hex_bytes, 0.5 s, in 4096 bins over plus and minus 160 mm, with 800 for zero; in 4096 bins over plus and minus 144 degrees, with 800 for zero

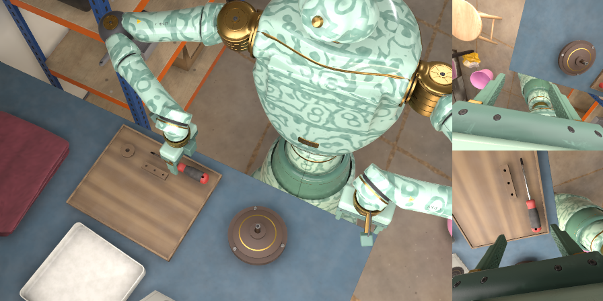R -170 1389 657, 0 100 0, 50 0 86, 80. L 257 1232 415, 0 100 0, -92 0 39, 80. Base. Camera 1545, -3 90 44, 100 4 0

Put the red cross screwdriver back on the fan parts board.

done
